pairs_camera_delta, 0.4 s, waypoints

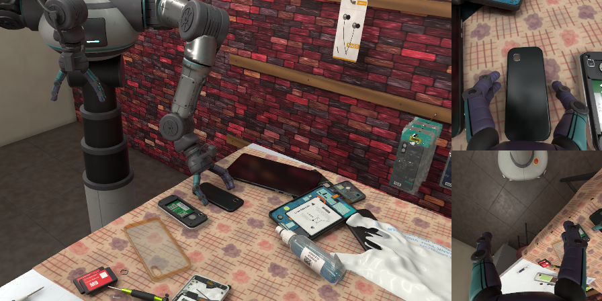R -311 -114 883, -3 88 47, 99 -2 10, 83, tips 0 -50 96, 8 49 97, -8 49 97. L -18 93 915, 52 86 -4, -71 40 -59, 64, tips 0 38 96, 8 -37 97, -8 -37 97. Camera 530, 3 -88 -48

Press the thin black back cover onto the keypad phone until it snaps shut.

R: position x=+0 y=+0 z=+0 | L: position x=+0 y=+2 z=+2 rotation rx=+0.1 ry=+0.0 rz=-0.1 grip=-9 thumb thumb_x=+0 thumb_y=-5 thumb_z=+0 index index_x=+0 index_y=+5 index_z=+0 middle middle_x=+0 middle_y=+5 middle_z=+0
